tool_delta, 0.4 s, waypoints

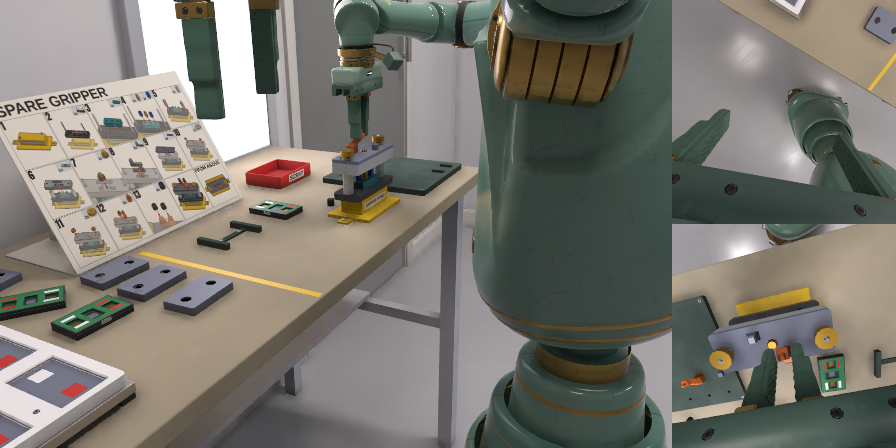R 33 252 1154, 0 100 1, -51 1 -86, 17. L -83 77 532, 0 100 0, 26 0 97, 110. Base. Camera 400, -1 35 94, 100 4 0

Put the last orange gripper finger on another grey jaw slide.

R500499487 L500500500 B500500500
